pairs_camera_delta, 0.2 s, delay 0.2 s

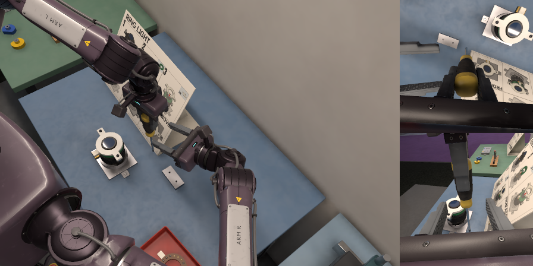R -93 7 933, -80 -35 49, 58 -68 45, 60. L -138 -32 929, -4 53 85, -78 -54 31, 28. Base. Camera 1937, 4 -53 -85

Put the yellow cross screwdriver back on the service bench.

R: position x=-6 y=-6 z=+0 rotation rx=+0.1 ry=+0.0 rz=+0.0 | L: position x=+5 y=+2 z=+3 rotation rx=+0.3 ry=-3.4 rz=-5.3 grip=-28 | base forward=+0 left=+0 turn_left=+0.0
